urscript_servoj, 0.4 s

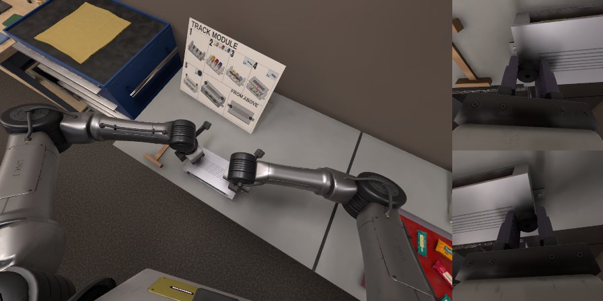R joints 59 18 -91 114 -121 92 112, 346 3 79, 0 0 -100, -29 -96 0, 28. L joints 68 47 -98 119 65 -77 -137, 400 191 77, 0 0 -100, -54 -84 0, 29. Torso joints 439. Base. Head 14 69. Camera 214 14 712, 35 9 -93, 25 -97 0
servoj([1.0253, 0.3226, -1.5917, 1.9964, -2.1203, 1.6109, 1.9585]) # right
rq_move(178) # right
servoj([1.1895, 0.8218, -1.7149, 2.0698, 1.1327, -1.3382, -2.3872]) # left
rq_move(178) # left
set_torso([0.439])
set_base([0.000, 0.000, 0.0000])
set_head([0.2508, 1.1996])

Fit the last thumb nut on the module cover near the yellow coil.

servoj([0.8926, 0.3176, -1.4506, 1.9982, -2.2015, 1.7261, 2.6358]) # right
rq_move(137) # right
servoj([1.2179, 0.8195, -1.7577, 2.0700, 1.1273, -1.3023, -2.7206]) # left
rq_move(137) # left
set_base([0.000, 0.000, -0.0004])
